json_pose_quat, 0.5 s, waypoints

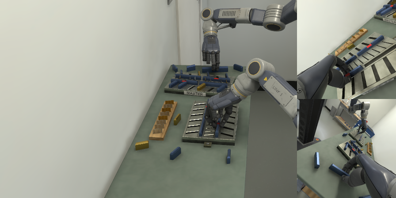R 501 -381 24, -1 8 -100, -17 98 8, 8, tips 15 35 125, 24 57 126, 6 59 125, -10 40 66, -21 40 59. L 432 133 39, 7 3 -100, -100 -3 -7, 5, tips 15 -36 124, 23 -56 126, 7 -56 125, -10 -43 55, -22 -42 50. Base. Camera 305 1344 759, 26 -85 -45, -97 -25 -8
{"right": {"position": [0.501, -0.381, 0.024], "rotation": [0.003, 0.084, -0.996, -0.040], "gripper": 0.008, "thumb": [0.015, 0.035, 0.125], "index": [0.024, 0.057, 0.126], "middle": [0.006, 0.059, 0.125], "ring": [-0.010, 0.040, 0.066], "little": [-0.021, 0.040, 0.059]}, "left": {"position": [0.432, 0.133, 0.039], "rotation": [0.037, -0.717, 0.696, -0.014], "gripper": 0.005, "thumb": [0.015, -0.036, 0.124], "index": [0.023, -0.056, 0.126], "middle": [0.007, -0.056, 0.125], "ring": [-0.010, -0.043, 0.055], "little": [-0.022, -0.042, 0.050]}, "base": [0.000, 0.000, 0.000]}

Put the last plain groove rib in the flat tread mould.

{"right": {"position": [0.501, -0.381, 0.026], "gripper": 0.000, "thumb": [0.016, 0.047, 0.121], "index": [0.023, 0.051, 0.125], "middle": [0.006, 0.053, 0.124], "ring": [-0.010, 0.040, 0.064], "little": [-0.021, 0.040, 0.057]}, "left": {"position": [0.432, 0.133, 0.038], "rotation": [0.035, -0.716, 0.697, -0.015], "gripper": 0.000, "thumb": [0.016, -0.048, 0.120], "index": [0.023, -0.050, 0.123], "middle": [0.006, -0.051, 0.122], "ring": [-0.010, -0.044, 0.055]}}
